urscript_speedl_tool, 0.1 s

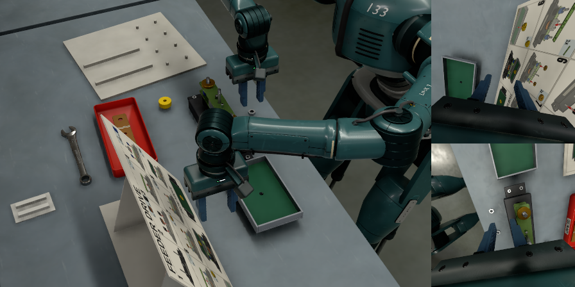R 65 985 1181, 1 100 0, -93 1 -37, 30. L -16 971 830, 0 100 1, -93 0 -38, 50. Base. Camera 1128, -1 69 72, 100 2 0

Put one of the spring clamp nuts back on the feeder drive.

speedl(in_tool([0.000, -0.114, 0.078, 0.00, 0.00, 0.00]), a=5) # right
rq_move(186) # right
speedl(in_tool([0.000, 0.000, 0.000, 0.00, 0.00, 0.00]), a=5) # left
rq_move(140) # left
set_base([0.000, 0.000, 0.00])
